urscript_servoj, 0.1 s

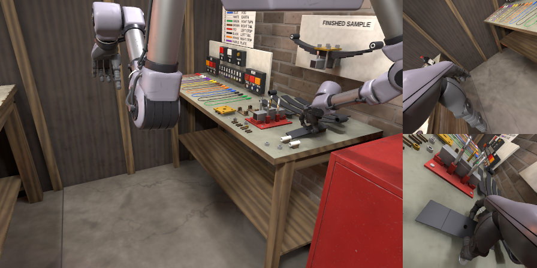R joints -32 23 93 -15 -33 45, 273 -458 881, -4 -14 -99, 94 -34 1, 24, tips 14 17 111, 23 68 108, 5 45 63, -12 43 56, -28 40 51. L joints 1 9 129 7 -93 6, 439 298 1143, 0 0 -100, -100 0 0, 96, tips 15 12 123, 26 -105 124, 5 -106 125, -16 -106 122, -40 -102 103. Torso joints 758. Base. Camera -473 443 1353, 81 -41 -41, -45 -89 -1
servoj([-0.5515, 0.3943, 1.6294, -0.2683, -0.5776, 0.7819]) # right
rq_move(190) # right
set_thumb([0.014, 0.017, 0.111]) # right
set_index([0.023, 0.068, 0.108]) # right
set_middle([0.005, 0.045, 0.063]) # right
set_ring([-0.012, 0.043, 0.056]) # right
set_little([-0.028, 0.040, 0.051]) # right
servoj([0.0107, 0.1605, 2.2585, 0.1287, -1.6167, 0.1015]) # left
rq_move(0) # left
set_thumb([0.015, 0.012, 0.123]) # left
set_index([0.026, -0.105, 0.124]) # left
set_middle([0.005, -0.106, 0.125]) # left
set_ring([-0.016, -0.106, 0.122]) # left
set_little([-0.040, -0.102, 0.103]) # left
set_torso([0.758])
set_base([0.000, 0.000, 0.0000])

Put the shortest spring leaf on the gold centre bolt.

servoj([-0.5121, 0.4122, 1.6159, -0.1920, -0.5737, 0.6891]) # right
rq_move(230) # right
set_thumb([0.019, 0.041, 0.101]) # right
set_index([0.022, 0.051, 0.101]) # right
set_little([-0.028, 0.041, 0.051]) # right
servoj([0.0113, 0.1601, 2.2576, 0.1289, -1.6164, 0.1014]) # left
set_base([0.000, 0.000, -0.0001])
